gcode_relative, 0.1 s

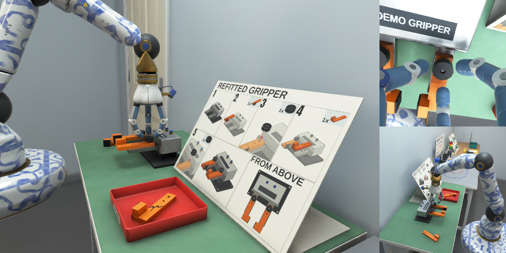R 465 -108 955, 0 -1 -100, -32 -95 1, 36, tips 0 -26 146, 22 13 146, -22 13 146. Base. Camera 212 -821 1165, 47 85 -24, 88 -48 2

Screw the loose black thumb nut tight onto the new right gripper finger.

G91 G1 X-0.5 Y0.4 Z0.0 A0.2 B0.2 C12.5 S36.3
